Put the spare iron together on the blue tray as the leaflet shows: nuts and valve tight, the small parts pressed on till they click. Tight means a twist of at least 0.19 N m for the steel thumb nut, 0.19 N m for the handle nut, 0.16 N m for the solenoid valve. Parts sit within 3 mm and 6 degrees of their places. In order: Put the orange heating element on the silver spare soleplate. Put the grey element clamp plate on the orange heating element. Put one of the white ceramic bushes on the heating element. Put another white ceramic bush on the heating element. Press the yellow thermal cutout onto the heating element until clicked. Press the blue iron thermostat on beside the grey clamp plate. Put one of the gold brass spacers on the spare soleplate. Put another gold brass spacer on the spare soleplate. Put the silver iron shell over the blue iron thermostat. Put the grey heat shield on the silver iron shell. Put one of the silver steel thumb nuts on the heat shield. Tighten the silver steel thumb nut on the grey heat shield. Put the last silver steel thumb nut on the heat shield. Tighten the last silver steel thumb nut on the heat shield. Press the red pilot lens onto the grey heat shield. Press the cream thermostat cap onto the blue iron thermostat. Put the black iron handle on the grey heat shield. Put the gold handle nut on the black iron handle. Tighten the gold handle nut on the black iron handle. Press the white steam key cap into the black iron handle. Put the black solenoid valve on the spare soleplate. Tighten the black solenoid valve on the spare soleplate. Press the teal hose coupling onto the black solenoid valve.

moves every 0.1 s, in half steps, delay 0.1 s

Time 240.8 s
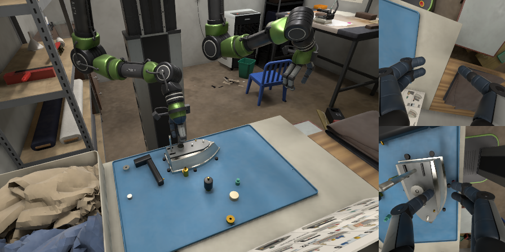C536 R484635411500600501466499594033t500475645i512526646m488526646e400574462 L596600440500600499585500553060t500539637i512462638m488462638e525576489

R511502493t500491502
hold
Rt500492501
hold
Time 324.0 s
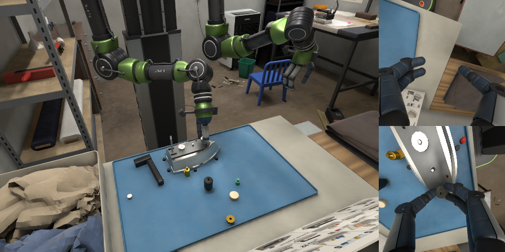C536 R505633408500600504490496599013t500481645i512511646m488512646e423576452 L596600440500600499585500553060t500539637i512462638m488462638e525576489

hold
hold
R498508500
R498514500
R498514500
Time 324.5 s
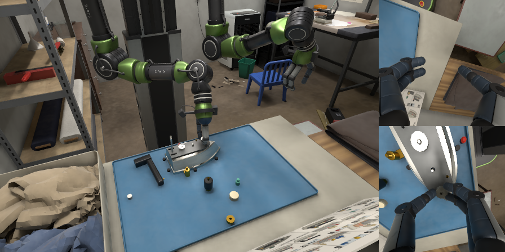C536 R506634408500600504490496599013t500482645i512511646m488512646e423576452 L596600440500600499585500553060t500539637i512462638m488462638e525576489

hold
hold
R496506500
hold
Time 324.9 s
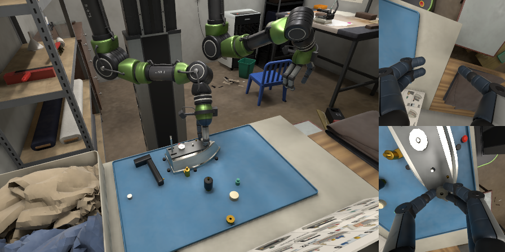C536 R506634408500600504490496599013t500482645i512511646m488512646e423576452 L596600440500600499585500553060t500539637i512462638m488462638e525576489

R498500500
hold
hold
hold
R498498502
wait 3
Ri500494497
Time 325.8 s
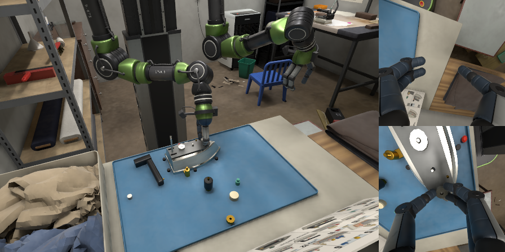C536 R506634408500600504490496599013t500482645i512511646m488512646e423576452 L596600440500600499585500553060t500539637i512462638m488462638e525576489

R498500500t500504499i500497499m500496499
Rt500499500i500501500m500501500
Rt500498500i500502500m500502500
Rt500497500i500503500m500503500
Rt500496500i500504500m500503500
Rt500492500i500513500m500511500
Rt500494500m500511500
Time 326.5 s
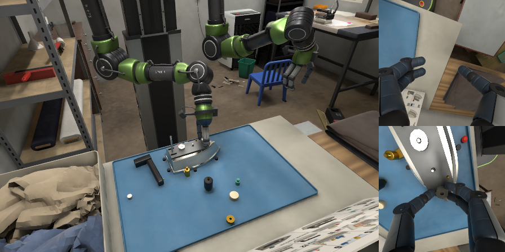C536 R506634407500600504490496599024t500476645i512517646m488518646e423576452 L596600440500600499585500553060t500539637i512462638m488462638e525576489

Rt500497500m500508500
hold
hold
R499500508498500500500
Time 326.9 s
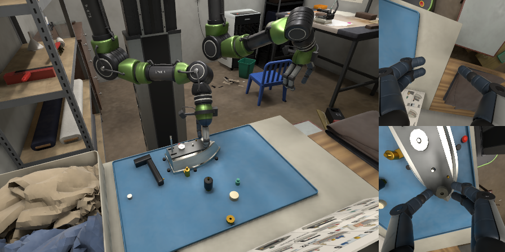C536 R506634407500600504490496599036t500473645i512526646m488526646e423576452 L596600440500600499585500553060t500539637i512462638m488462638e525576489

R499502516492498499500
R498504518
R499502514494498499500
hold
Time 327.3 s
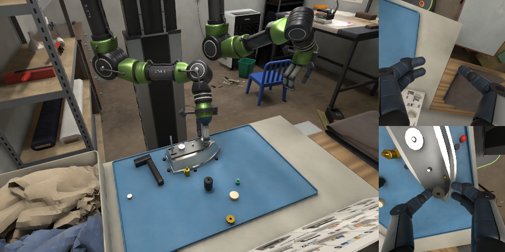C536 R506635410500600500489500599036t500473646i512526646m488526646e422576453 L596600440500600499585500553060t500539637i512462638m488462638e525576489

hold
hold
R498500502
hold
hold
R496502504
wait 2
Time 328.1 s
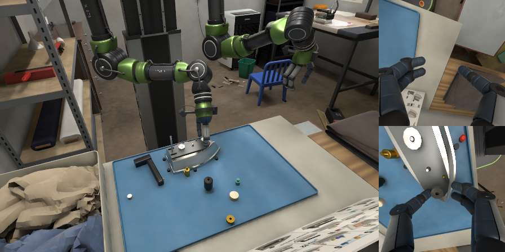C536 R506635410500600500489500599037t500472646i512526646m488526646e422576453 L596600440500600499585500553060t500539637i512462638m488462638e525576489

R498500502
hold
hold
hold
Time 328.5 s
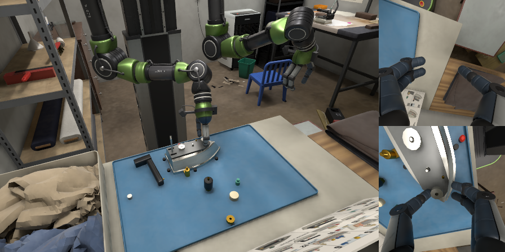C536 R506635410500600500489500599036t500473645i512526646m488526646e422577453 L596600440500600499585500553060t500539637i512462638m488462638e525576489

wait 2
R494500503500502500500
R488498503
R484496504
R484494504
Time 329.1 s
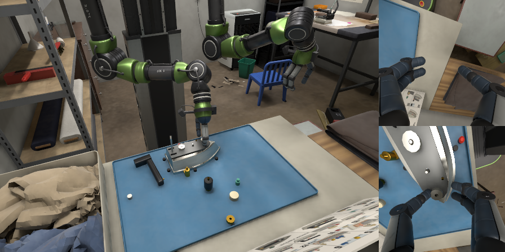C536 R504635410500600500490500599037t500472646i512526646m488526646e420577453 L596600440500600499585500553060t500539637i512462638m488462638e525576489

R486494505
R487494509
R489496511
R491498513
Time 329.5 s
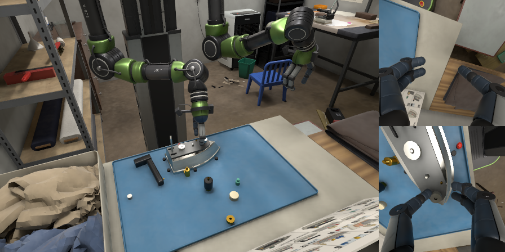C536 R502634411500600500490500599038t500471646i512526646m488526646e418577454 L596600440500600499585500553060t500539637i512462638m488462638e525576489

R491498513t500503499
R491498515
R493498515
R496500518t500504499
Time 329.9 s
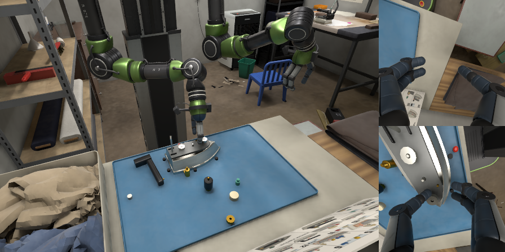C536 R501634413500600500490500599038t500471645i512526646m488526646e416577455 L596600440500600499585500553060t500539637i512462638m488462638e525576489

R500500518
R503500516t500504499
R503500516t500504500
R505500514
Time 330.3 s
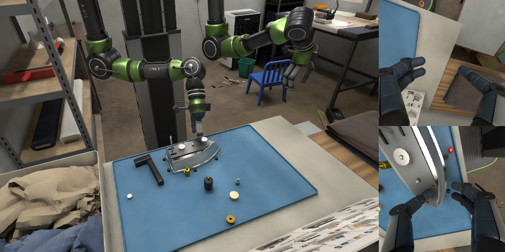C536 R501634416500600500490500600035t500474645i512526646m488526646e416577455 L596600440500600499585500553060t500539637i512462638m488462638e525576489

R509500513
R511498511
R513498511
R513500509t500499500
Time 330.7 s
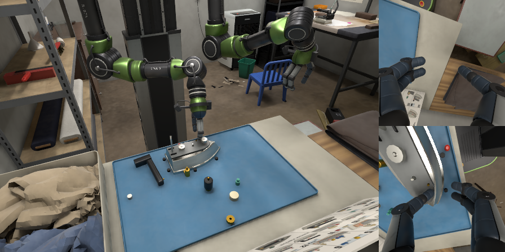C536 R502634418500600500490500600032t500477645i512526646m488526646e417577454 L596600440500600499585500553060t500539637i512462638m488462638e525576489

R513500507t500498500
R514500503t500496500
R514498501t500495501
R516498499
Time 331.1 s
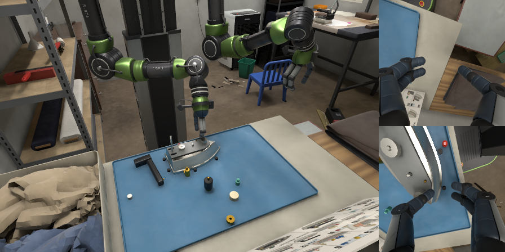C536 R504634419500600500490500600032t500477644i512526646m488526646e418577454 L596600440500600499585500553060t500539637i512462638m488462638e525576489

R516498499t500493502
R514500495t500493502
R511500493t500492501
R511502489t500492501
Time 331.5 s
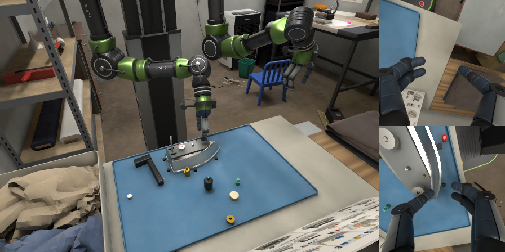C536 R507634419500600500490500599032t500477645i512526646m488526646e421577454 L596600440500600499585500553060t500539637i512462638m488462638e525576489

R509502489t500491501
R509502487t500490502
R505500484t500489502
R502500482
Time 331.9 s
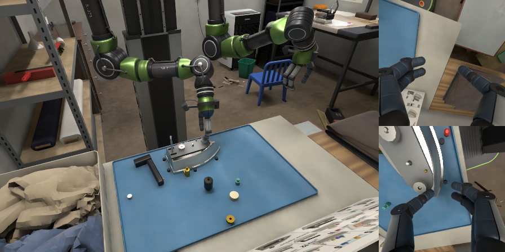C536 R509634417501600500490500599033t500476645i512526646m488526646e423576453 L596600440500600499585500553060t500539637i512462638m488462638e525576489

R500500482t500489502
R498500482t500490502
R496500482
R493498485
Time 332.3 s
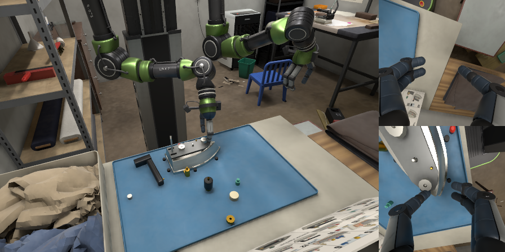C536 R509634414500600500489500599042t500467647i512526646m488526646e424576453 L596600440500600499585500553060t500539637i512462638m488462638e525576489

R493498487t500499500
R493498489t500502499
R495500489t500506499
R493500491t500507499
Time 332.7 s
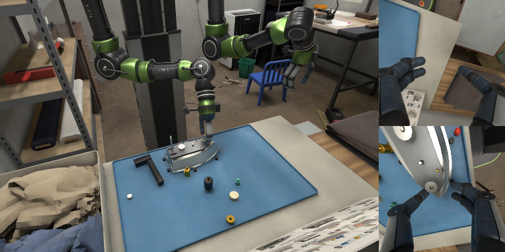C536 R508634412500600500490500599041t500468646i512526646m488526646e424576453 L596600440500600499585500553060t500539637i512462638m488462638e525576489

R489500493
R486498495
R484498495t500503499
R482498494
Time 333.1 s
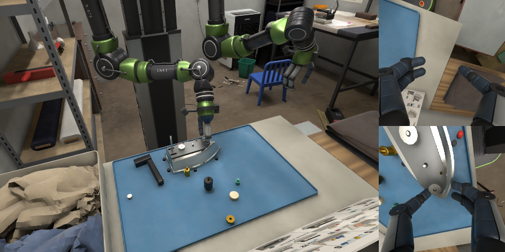C536 R507634411500600500490500599038t500471646i512526646m488526646e423576453 L596600440500600499585500553060t500539637i512462638m488462638e525576489

R482500498t500504499
R482500502
R482502504
R482502504t500504499
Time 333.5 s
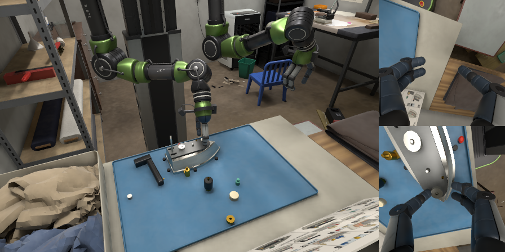C536 R505634410501600500490500599037t500471646i512526646m488526646e420577453 L596600440500600499585500553060t500539637i512462638m488462638e525576489

R483500506
R485500509
R487500513t500504499
R489502515t500505499
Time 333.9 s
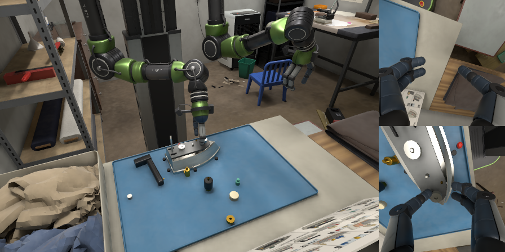C536 R502634411500600500490500599037t500472645i512526646m488526646e418577454 L596600440500600499585500553060t500539637i512462638m488462638e525576489

R491502515
R493500515
R495500516
R498500518
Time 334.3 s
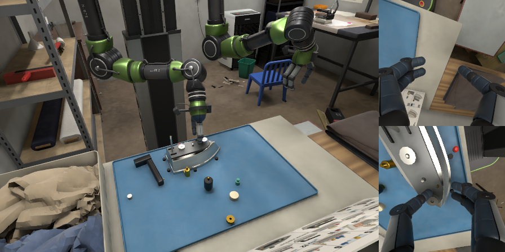C536 R501635413500600500490500600036t500473645i512526646m488526646e416577455 L596600440500600499585500553060t500539637i512462638m488462638e525576489

R500500518t500504500
R502500520
R504500518
R506500517t500501500
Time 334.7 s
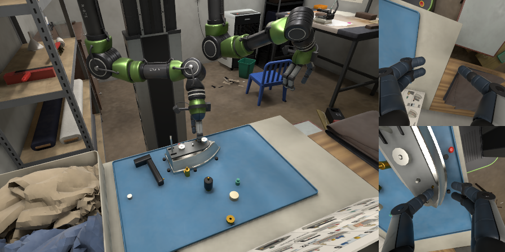C536 R501635416500600500490500600033t500476645i512526646m488526646e416577455 L596600440500600499585500553060t500539637i512462638m488462638e525576489

R509498515
R511498513t500499500
R511498511
R511498509t500498500
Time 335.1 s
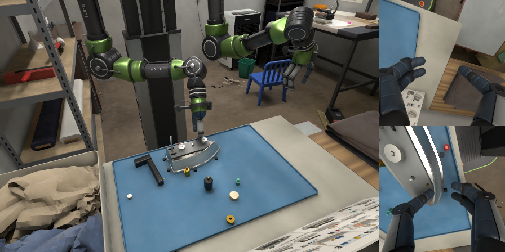C536 R502635418500600500490500600032t500477645i512526646m488526646e417577454 L596600440500600499585500553060t500539637i512462638m488462638e525576489

R513498507t500497500
R516498505t500496500
R518498504t500495501
R518498502
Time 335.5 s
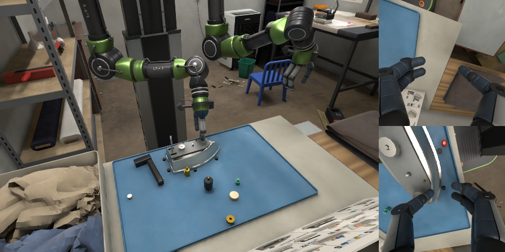C536 R505635419500600500490500600033t500476645i512526646m488526646e419577454 L596600440500600499585500553060t500539637i512462638m488462638e525576489

R516498499t500494501
R513498495t500494501
R511498493t500494501
R511498491t500494501
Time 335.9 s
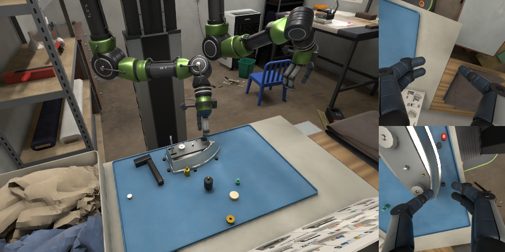C536 R507634419500600500490500599034t500475645i512526646m488526646e421577454 L596600440500600499585500553060t500539637i512462638m488462638e525576489

R511498489
R509498489t500493501
R505500486
R503500484
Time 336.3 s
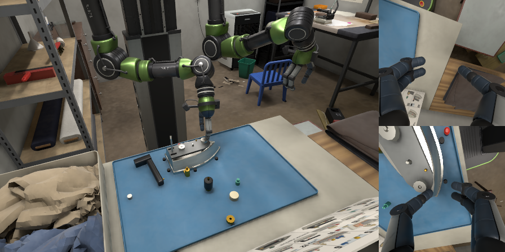C536 R509634417500600500490500599035t500473645i512526646m488526646e423576453 L596600440500600499585500553060t500539637i512462638m488462638e525576489

R501500484t500494501
R499498484t500494501
R497498486t500495501
R493500485t500497501
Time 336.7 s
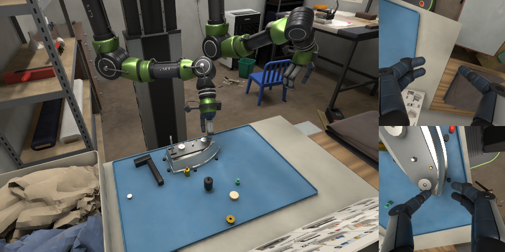C536 R510634415500600500490500599040t500469646i512526646m488526646e424576453 L596600440500600499585500553060t500539637i512462638m488462638e525576489

R491500487t500499501
R489500487t500501500
R491498487t500502500
R489500489t500503500
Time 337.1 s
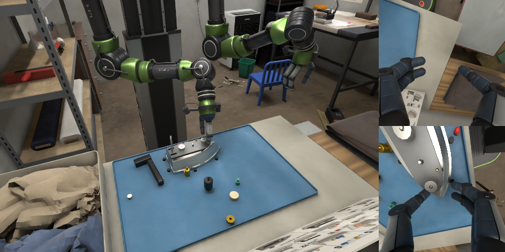C536 R509634412500600500490500599040t500468646i512526646m488526646e424576453 L596600440500600499585500553060t500539637i512462638m488462638e525576489

R489500491t500504500
R486500495
R484500495t500504499
R484500497
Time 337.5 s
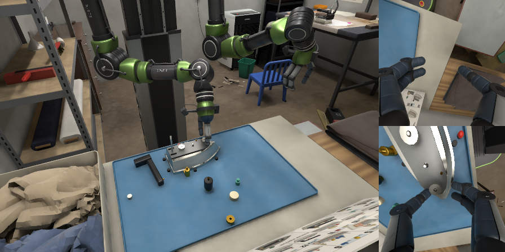C536 R507634410500600500490500599038t500470647i512526646m488526646e422576453 L596600440500600499585500553060t500539637i512462638m488462638e525576489

R484500499t500504499
R484500501
R484500503t500504499
R486500505
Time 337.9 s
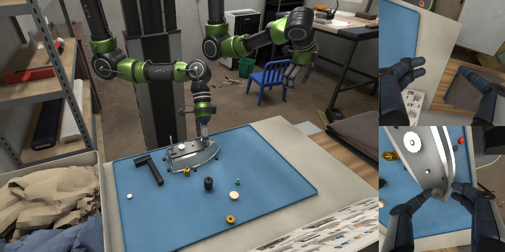C536 R504635410500600500490500599037t500472646i512526646m488526646e420577453 L596600440500600499585500553060t500539637i512462638m488462638e525576489

R485498507
R487498509
R487498513t500504499
R489498515
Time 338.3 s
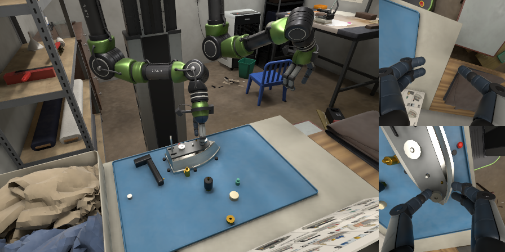C536 R502634411500600500490500599037t500472646i512526646m488526646e418577454 L596600440500600499585500553060t500539637i512462638m488462638e525576489

R489498515
R493496515
R497498516
R500500518t500504499
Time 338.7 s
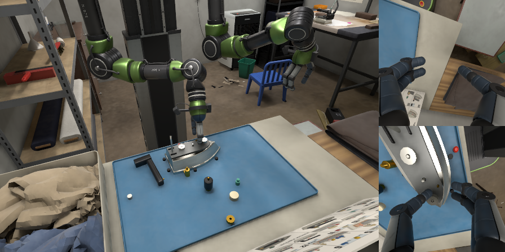C536 R501634413500600500490500599036t500473646i512526646m488526646e416577455 L596600440500600499585500553060t500539637i512462638m488462638e525576489

R502500518
R502500518
R504500518
R507500515
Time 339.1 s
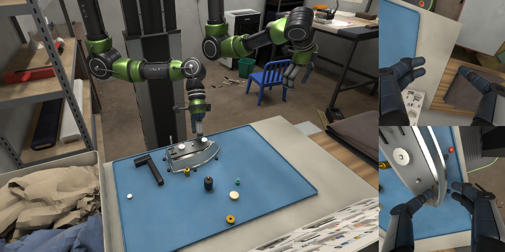C536 R501635416500600500490500600034t500475645i512526646m488526646e416577455 L596600440500600499585500553060t500539637i512462638m488462638e525576489

R509500513
R511498511t500501500
R511498513t500499500
R513498511t500498500
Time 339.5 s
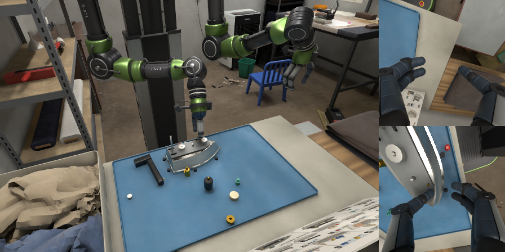C536 R502635418500600500490500600032t500477644i512526646m488526646e417577454 L596600440500600499585500553060t500539637i512462638m488462638e525576489

R513498507t500496501
R516498505t500496501
R516498503t500495501
R516498501
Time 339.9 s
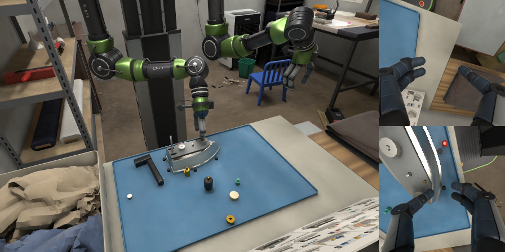C536 R505635419500600500490500600033t500476644i512526646m488526646e419577454 L596600440500600499585500553060t500539637i512462638m488462638e525576489

R514498499t500494501
R514498495
R513496493t500493502
R511496491
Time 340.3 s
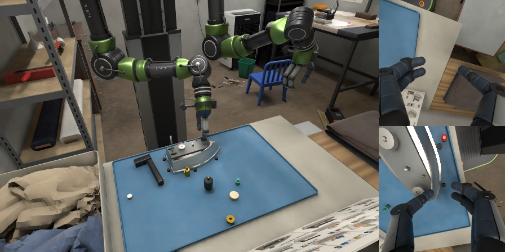C536 R507634419500600500490500599033t500476645i512526646m488526646e421577454 L596600440500600499585500553060t500539637i512462638m488462638e525576489

R511496489t500493502
Rt500492501
R503498492t500492501
hold
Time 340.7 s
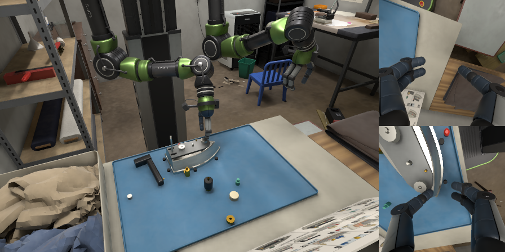C536 R509634418500600500490500599035t500474645i512526646m488526646e422576453 L596600440500600499585500553060t500539637i512462638m488462638e525576489

Rt500492501
hold
hold
hold
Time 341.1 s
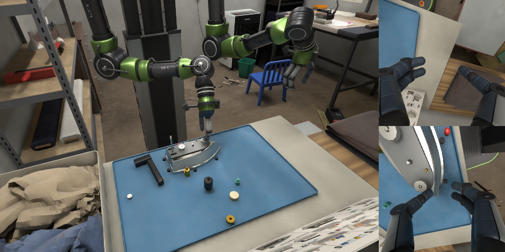C536 R509634418501600500490500599035t500474645i512526646m488526646e423576453 L596600440500600499585500553060t500539637i512462638m488462638e525576489

R497500494t500492501
R497500490t500492501
R499500486t500491502
R499502484
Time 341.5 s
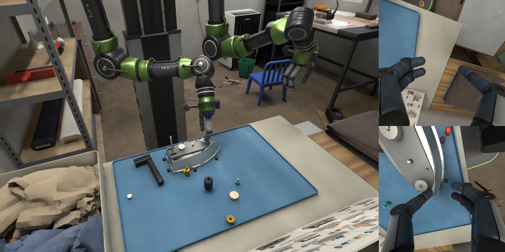C536 R509634417501600500489500599035t500474645i512526646m488526646e423576453 L596600440500600499585500553060t500539637i512462638m488462638e525576489

R497502484
R497502484
R496500484
R493498485t500498500
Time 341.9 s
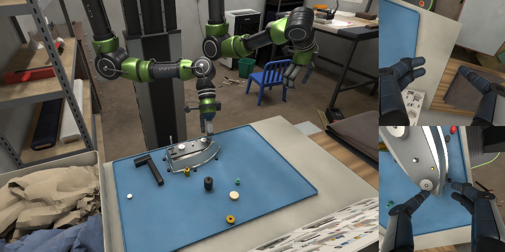C536 R509634414500600500490500599043t500465647i512526646m488526646e424576453 L596600440500600499585500553060t500539637i512462638m488462638e525576489

R491498487t500501499
R491498489t500504499
R493498489t500506499
R491498489t500506499
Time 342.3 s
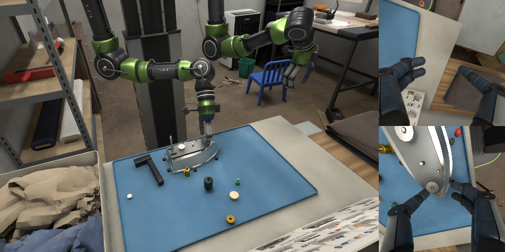C536 R508634411500600500490500599039t500469646i512526646m488526646e424576453 L596600440500600499585500553060t500539637i512462638m488462638e525576489

R489498491
R487500493t500504499
R484500495
R484502497
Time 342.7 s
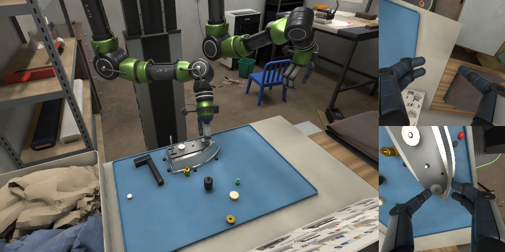C536 R507634410500600500490500599037t500472645i512526646m488526646e422576453 L596600440500600499585500553060t500539637i512462638m488462638e525576489

R484500501
R484500504
R483498506t500502500
R485498507
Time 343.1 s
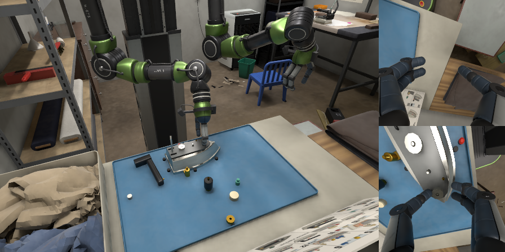C536 R504634410500600500490500599037t500472646i512526646m488526646e420577453 L596600440500600499585500553060t500539637i512462638m488462638e525576489

R487498507
R487500511t500504499
R487500513
R489500515
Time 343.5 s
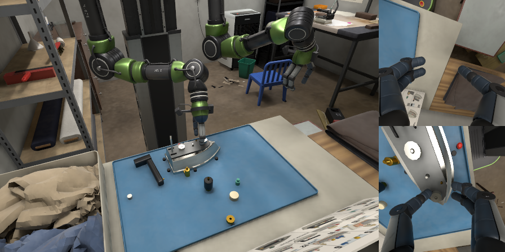C536 R502634411500600500490500599036t500473645i512526646m488526646e418577454 L596600440500600499585500553060t500539637i512462638m488462638e525576489

R491498513
R493498513
R497498516
R499498516
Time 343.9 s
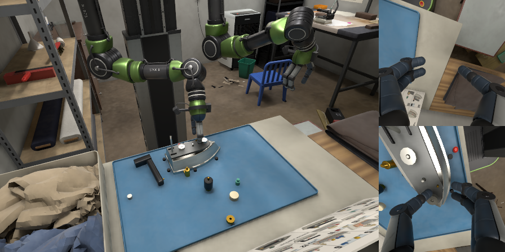C536 R500634414500600500490500600036t500473645i512526646m488526646e416577455 L596600440500600499585500553060t500539637i512462638m488462638e525576489

R501498516
R503498516t500503500
R504498516t500501500
R507500515
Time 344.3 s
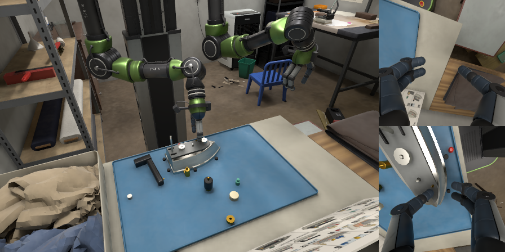C536 R501634416500600500490500600033t500475645i512526646m488526646e416577455 L596600440500600499585500553060t500539637i512462638m488462638e525576489

R509500513
R511500511t500499500
R511500511
R513500509t500497501
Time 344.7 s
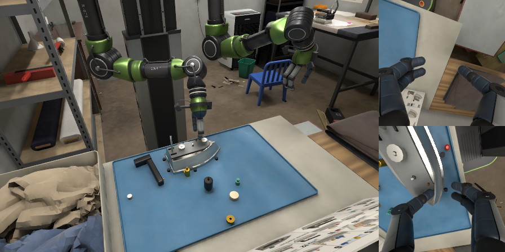C536 R502634418500600500490500600033t500476645i512526646m488526646e417577454 L596600440500600499585500553060t500539637i512462638m488462638e525576489

R513500507
R516500505t500496501
R516500503t500496501
R516500501t500495501
